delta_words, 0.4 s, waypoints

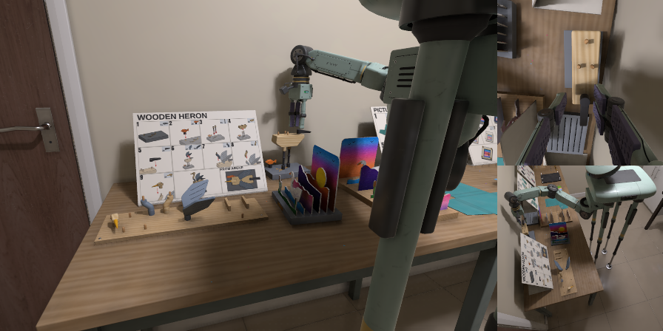R 195 153 1025, -1 100 1, -36 -1 93, 39. Base. Camera 364, 0 31 95, 100 -1 0

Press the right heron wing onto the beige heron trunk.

R left 73 up 1 near 82 tipaway 5 cw 21 tipleft 5 open 24
